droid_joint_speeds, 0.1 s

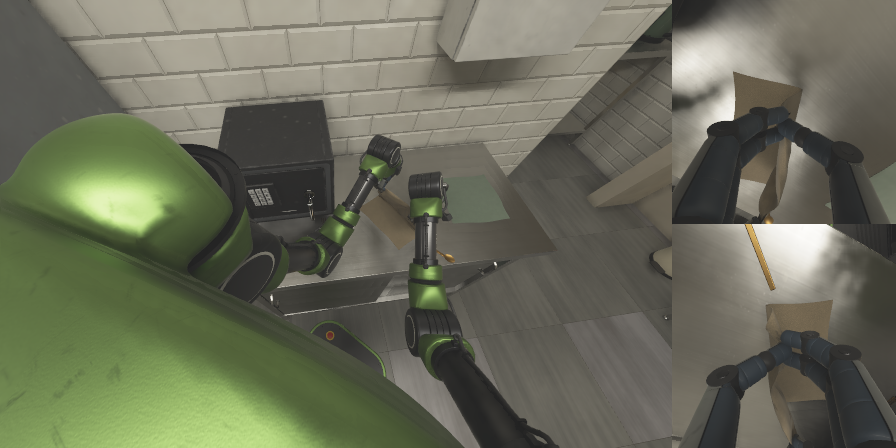R joints -35 28 88 -30 -89 -135, 591 65 1004, 0 0 -100, -96 29 0, 0, tips 0 -1 140, 12 5 144, -12 4 144. L joints 2 22 98 4 -80 169, 646 244 1004, 1 6 -100, 99 -15 0, 0, tips 0 3 140, 12 -4 144, -12 -6 144. Torso joints 680. Camera 90 42 1670, 41 31 -86, 61 -80 0

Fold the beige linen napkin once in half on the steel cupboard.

[-0.13, -0.28, 0.13, -0.06, 0.06, 0.18, 1.00, 0.000, 0.000, 0.000, 0.000, 0.000, 0.000, 0.000, 0.000, 0.000, 0.07, -0.32, 0.13, 0.00, 0.18, 0.01, 1.00, 0.000, 0.000, 0.000, 0.000, 0.000, 0.000, 0.000, 0.000, 0.000, 0.000]
